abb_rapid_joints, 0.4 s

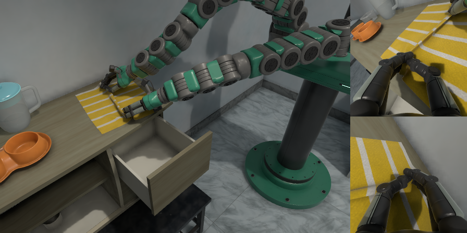R joints 7 22 9 17 75 -11 -5, 835 -633 820, 48 -70 -53, -51 -71 48, 0, tips 0 0 144, 12 -3 145, -12 9 148. L joints -48 32 10 0 41 9 17, 880 -417 823, 60 -65 -47, -80 -43 -42, 0, tips 0 1 145, 12 3 146, -12 -9 148. Camera 1279 233 1407, -55 -55 -64, -70 72 -2
T_ROB_R: MoveAbsJ [7.3,21.7,8.6,16.7,74.7,-10.9,-4.5], vmax, fine, tool0;
T_ROB_R: g_MoveTo 0.0;
T_ROB_R: Set_thumb [0.0,0.1,144.2];
T_ROB_R: Set_index [11.5,-2.9,145.3];
T_ROB_R: Set_middle [-11.5,8.6,148.3];
T_ROB_L: MoveAbsJ [-48.4,32.2,10.3,0.2,41.5,9.3,16.6], vmax, fine, tool0;
T_ROB_L: g_MoveTo 0.0;
T_ROB_L: Set_thumb [0.0,0.8,144.9];
T_ROB_L: Set_index [11.5,2.6,145.5];
T_ROB_L: Set_middle [-11.5,-8.8,147.9];

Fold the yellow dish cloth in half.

T_ROB_R: MoveAbsJ [9.7,19.4,7.6,17.2,78.9,-9.8,-22.9], vmax, fine, tool0;
T_ROB_R: Set_thumb [0.0,17.0,134.2];
T_ROB_R: Set_index [11.5,-14.9,138.4];
T_ROB_R: Set_middle [-11.5,-12.4,138.3];
T_ROB_L: MoveAbsJ [-48.9,27.8,9.5,4.5,32.6,6.8,22.7], vmax, fine, tool0;
T_ROB_L: Set_thumb [0.0,-19.2,132.9];
T_ROB_L: Set_index [11.5,16.5,137.6];
T_ROB_L: Set_middle [-11.5,12.1,137.9];
